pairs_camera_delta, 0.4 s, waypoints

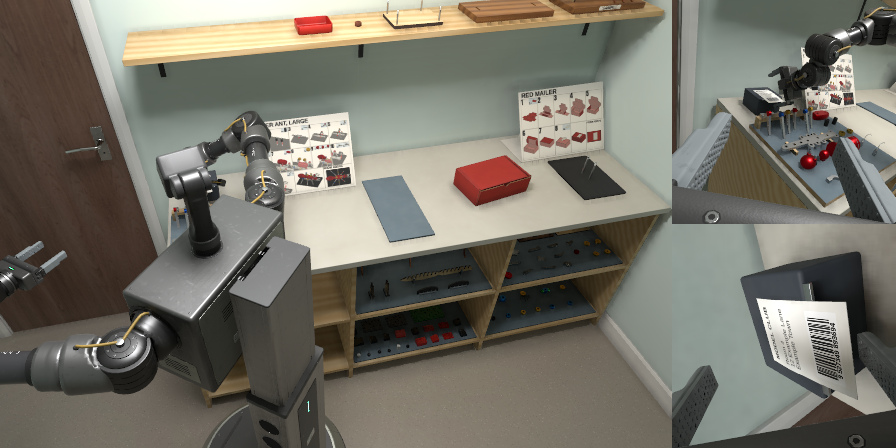R -523 -165 1886, -21 -8 98, 15 98 11, 110. L -788 75 1349, 43 -56 71, 90 28 -33, 80. Base. Camera 2037, 0 -75 -66

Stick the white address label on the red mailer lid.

R: position x=-2 y=-2 z=+11 rotation rx=+0.0 ry=-0.1 rz=+0.0 | L: position x=+0 y=+0 z=+0 | base forward=+0 left=+0 turn_left=+0.0
